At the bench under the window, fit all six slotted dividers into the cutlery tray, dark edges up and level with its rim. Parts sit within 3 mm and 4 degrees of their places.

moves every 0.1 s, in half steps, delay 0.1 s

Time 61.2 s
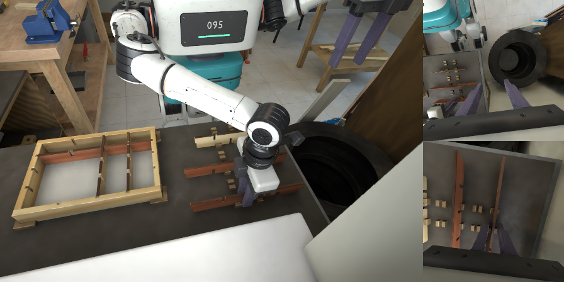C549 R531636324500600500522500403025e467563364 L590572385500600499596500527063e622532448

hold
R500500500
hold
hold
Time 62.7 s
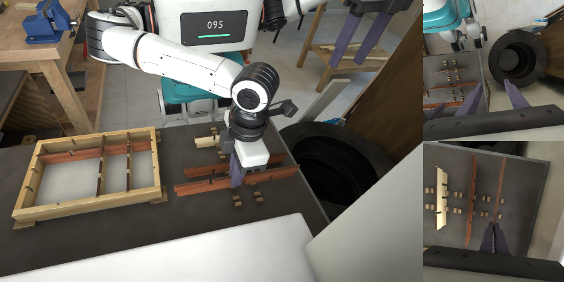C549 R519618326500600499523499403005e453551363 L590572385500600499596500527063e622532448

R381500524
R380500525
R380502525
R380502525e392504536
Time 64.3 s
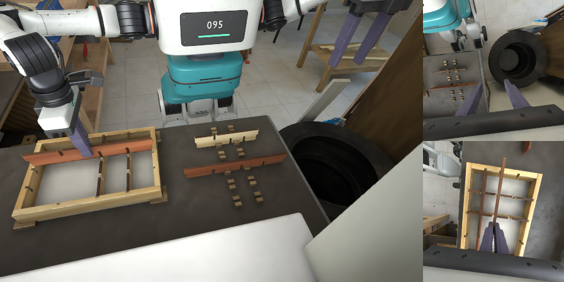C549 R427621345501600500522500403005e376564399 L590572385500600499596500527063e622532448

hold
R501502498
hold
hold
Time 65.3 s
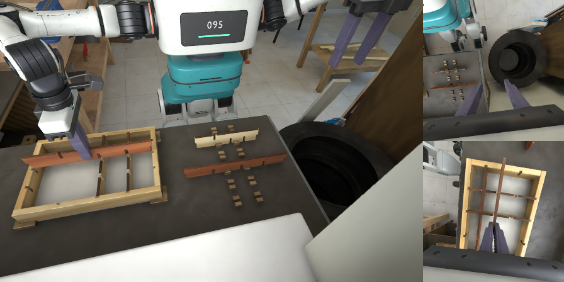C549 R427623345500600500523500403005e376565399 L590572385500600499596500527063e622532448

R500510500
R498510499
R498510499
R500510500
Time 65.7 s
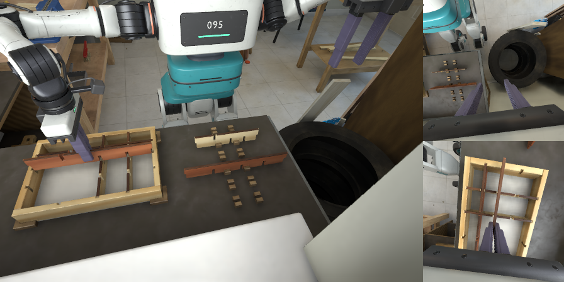C549 R427625345500600500523500403005e376565399 L590572385500600499596500527063e622532448

R502510501
R500510500
R500512500
R500512500
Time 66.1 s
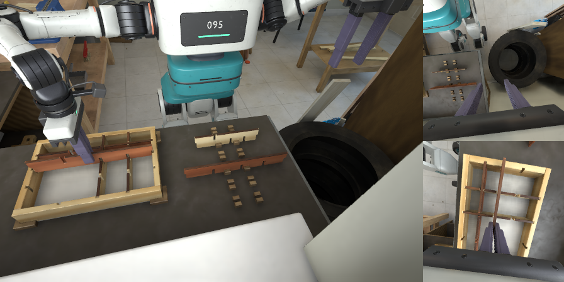C549 R427627345500600500523500403005e376566399 L590572385500600499596500527063e622532448

R500510500
R500510500
R500510500
R500510500
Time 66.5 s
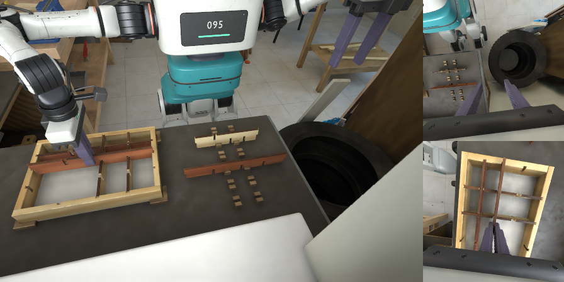C549 R427630345500600500523500403005e376567399 L590572385500600499596500527063e622532448

R500510500
R500510500
R500510500
R500510500
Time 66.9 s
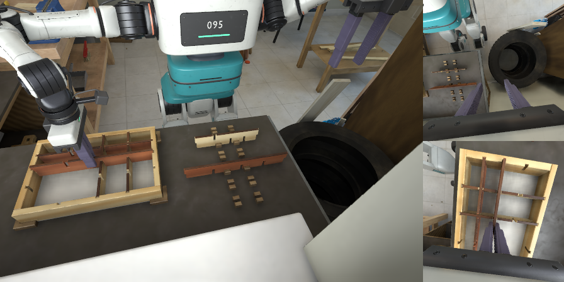C549 R427632345500600500523500403005e375567400 L590572385500600499596500527063e622532448

R500510500
R500510500
R500512500
R500512500
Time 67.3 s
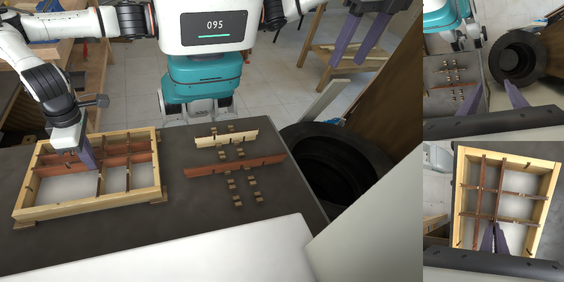C549 R427634345500600500523500403005e375567400 L590572385500600499596500527063e622532448

R500512500
R500514500
R500500500
hold
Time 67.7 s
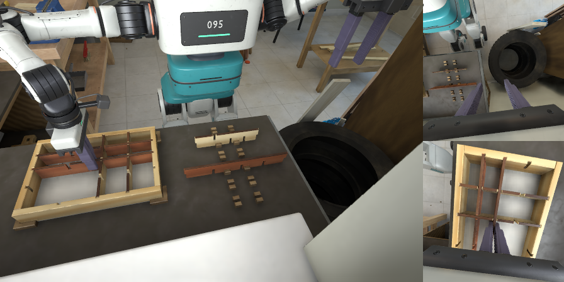C549 R427635345500600500523500403005e375568400 L590572385500600499596500527063e622532448

hold
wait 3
R500502500500500500520
hold
hold
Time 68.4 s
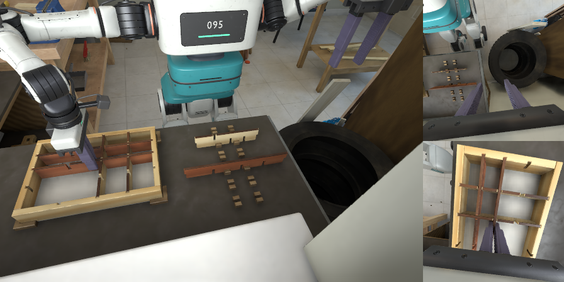C549 R427635345500600500523500403005e375568400 L590572385500600499596500527063e622532448

hold
hold
hold
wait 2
R500476500
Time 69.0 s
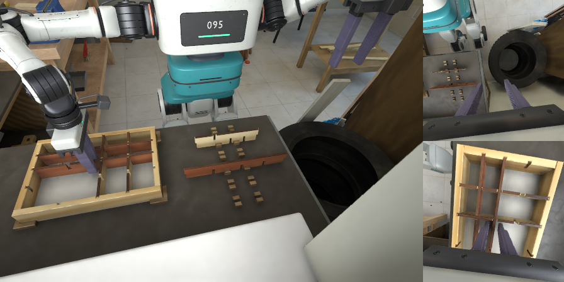C549 R427635345500600500523500403025e375568400 L590572385500600499596500527063e622532448

R502454501
R514438504
R530434509
R556444517
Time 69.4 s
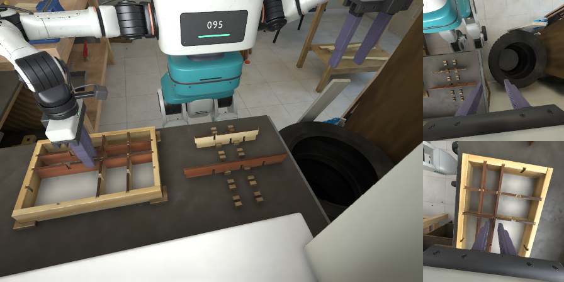C549 R428627345500600500523500403025e376566399 L590572385500600499596500527063e622532448

R579458524
R600476533e540464452
R614492537e552458445
R618500538e561460442
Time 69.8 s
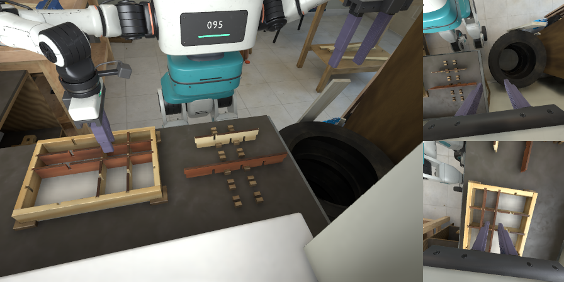C549 R444617350500600500523500403025e382560391 L590572385500600500596500527063e622532448

R620502539e572464439
R620502539e583466441
R620502539e592466445
R622500540502500497500e598468451
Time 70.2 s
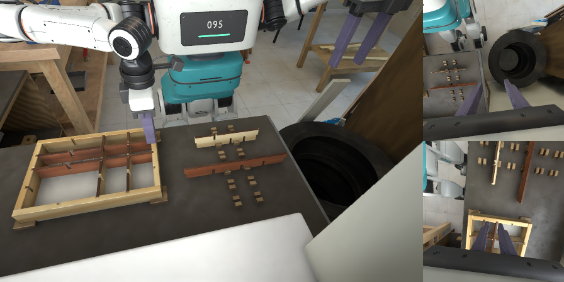C549 R470617359499600500523500403025e398551378 L590572385500600500596500527063e622532448

R622500540e606472456
R620502539e611478464
R618504538e614482473
R609506534
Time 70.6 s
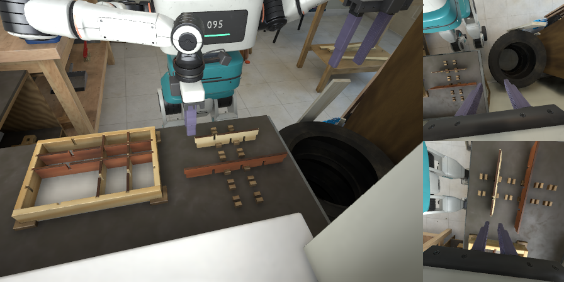C549 R496617367499600500523501403025e422544368 L590572385500600499596500527063e622532448

R593508529
R568510520
R541510510
R519506503
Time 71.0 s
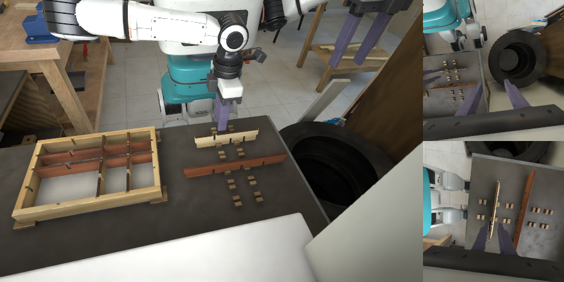C549 R516619374499600501523501403025e442543365 L590572385500600500596500527063e622532448

R506504502
R500502500
hold
hold
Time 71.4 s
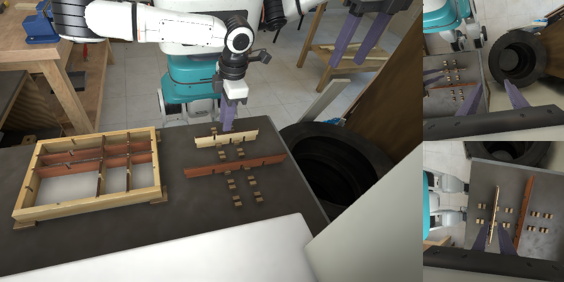C549 R518620374500600500523500403025e444544365 L590572385500600499596500527063e622532448

hold
R500522500
R500544500499502502500
R500558500
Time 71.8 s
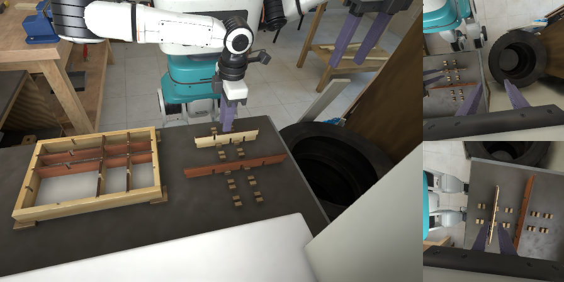C549 R518621374500600501523500403025e444544365 L590572385500600499596500527063e622532448

R500560500
R500550500
R500534500
R500516500
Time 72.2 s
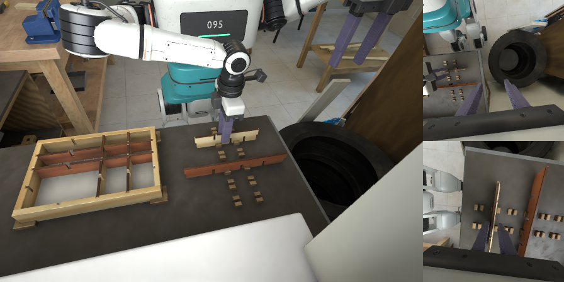C549 R518634374499600500522500403025e446550363 L590572385500600499596500527063e622532448

R500506500
hold
R500500500500500500475
hold
hold
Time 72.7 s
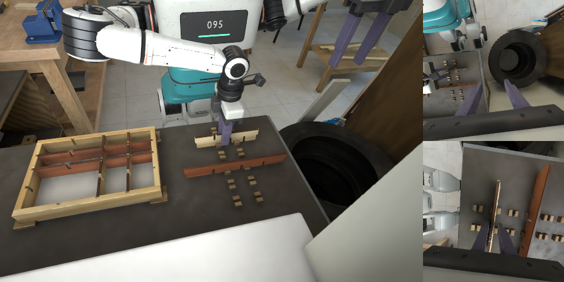C549 R518636374500600500522500403025e446551362 L590572385500600499596500527063e622532448

hold
hold
hold
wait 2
R500476500e497482505
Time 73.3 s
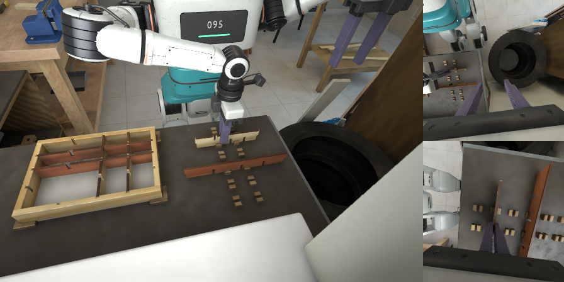C549 R518636374500600500522500403006e446551362 L590572385500600499596500527063e622532448

R498450499500498500500e489470510
R487434494500494500500
R471430489500488500500
R445438479500478500500
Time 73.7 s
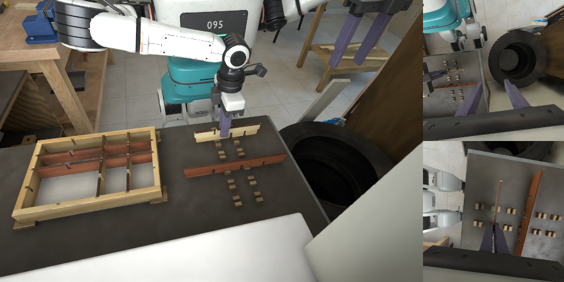C549 R517627374500600500524500403005e444546364 L590572385500600500596500527063e622532448

R419456470502466501500
R399476462502456501500
R388492457501450503500e387520521
R381500455499448502500e391526530
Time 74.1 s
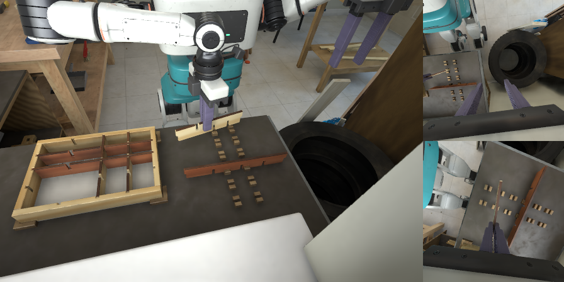C549 R501617368501600500547500412005e425546366 L590572385500600499596500527063e622532448

R381502455499448502500e393532538
R379502456501448503500e403532545
R380502454501448503500
R381502455499450502500
